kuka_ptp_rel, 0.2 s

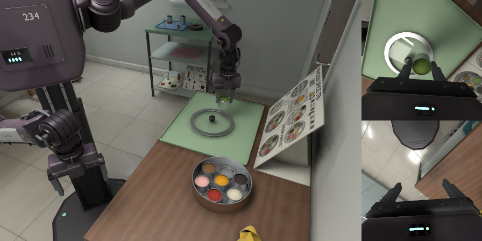R joints 6 -5 -41 106 2 -114 39, 375 37 132, 0 0 -100, 0 100 0, 110. L joints 53 116 -97 92 -48 13 47, 156 655 112, 0 0 -100, 40 91 0, 49. Torso joints 829. Base. Camera 883 113 689, -72 33 -61, 42 91 -1

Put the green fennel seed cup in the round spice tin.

R: PTP_REL {A1 0.04, A2 -0.03, A3 -0.01, A4 -0.07, A5 0.00, A6 0.01, A7 0.01}
L: PTP_REL {A1 -0.78, A2 -3.71, A3 5.36, A4 1.95, A5 -3.95, A6 -2.93, A7 0.14}
L: GRIP(43.4)
